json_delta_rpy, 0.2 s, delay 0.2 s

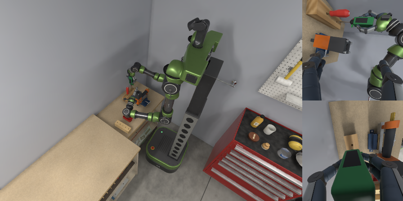R 620 -118 976, 0 0 -100, -99 11 0, 36, tips 0 -25 144, 12 27 146, -12 28 146. L 444 73 1023, 21 -92 -34, 8 -33 94, 126, tips 0 75 146, 12 -74 146, -12 -74 147. Base. Camera -116 1002 2218, 25 -60 -76, -88 -47 8

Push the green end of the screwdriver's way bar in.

{"right": {"position": {"x": -21.3, "y": 21.2, "z": 29.8}, "rotation": {"roll": 0.5, "pitch": 0.1, "yaw": 0.9}, "grip": 0.17}}
